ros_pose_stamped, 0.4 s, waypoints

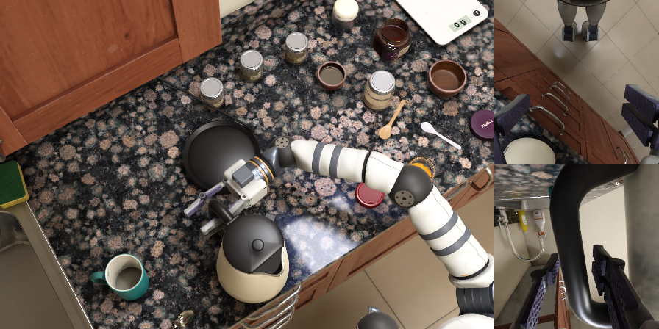R 667 -217 134, 59 81 0, -81 58 10, 46. L 296 -28 134, -7 0 -100, 0 100 0, 120. Camera 473 174 1434, 9 -38 -92, -97 -23 0
right_pose: {position: {x: 0.6665, y: -0.2175, z: 0.1338}, orientation: {x: -0.291, y: 0.645, z: 0.351, w: 0.613}}
right_gripper: {position: 0.0455}
left_pose: {position: {x: 0.2963, y: -0.0284, z: 0.1340}, orientation: {x: 0.000, y: -0.999, z: 0.000, w: 0.035}}
left_gripper: {position: 0.1200}

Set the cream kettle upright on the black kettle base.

right_pose: {position: {x: 0.6889, y: -0.1834, z: 0.1330}, orientation: {x: -0.213, y: 0.674, z: 0.418, w: 0.571}}
left_pose: {position: {x: 0.2964, y: -0.0284, z: 0.1339}, orientation: {x: 0.000, y: -0.999, z: 0.000, w: 0.035}}
